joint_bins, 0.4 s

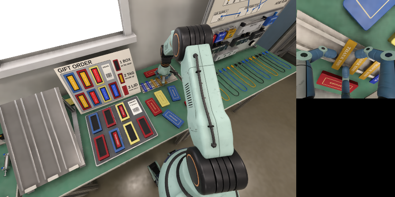R joints 21 49 78 4 46 -112, 542 -221 833, 1 0 -100, 4 100 0, 44, tips 0 -30 133, 26 15 133, -26 15 133. Torso joints 278. Base. Head -28 56. Camera 35 177 1516, 49 -26 -83, -47 -88 0

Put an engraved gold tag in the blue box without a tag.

128 129 128 128 127 128 48 128 136 127 120 123 127 136 123 128 128 128 128 128 128 128
